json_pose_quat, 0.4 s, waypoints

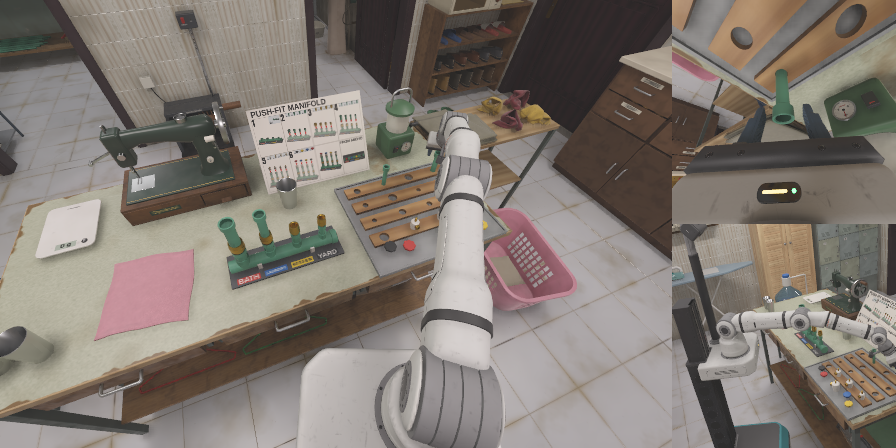R 902 -226 101, 48 -12 -87, 25 97 0, 53. Camera 0 151 805, 62 1 -78, 1 -100 0
{"arm": {"position": [0.902, -0.226, 0.101], "rotation": [0.254, 0.124, 0.959, -0.032], "gripper": 0.053}}

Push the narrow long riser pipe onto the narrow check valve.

{"arm": {"position": [0.902, -0.227, 0.097], "rotation": [0.255, 0.120, 0.959, -0.031], "gripper": 0.018}}
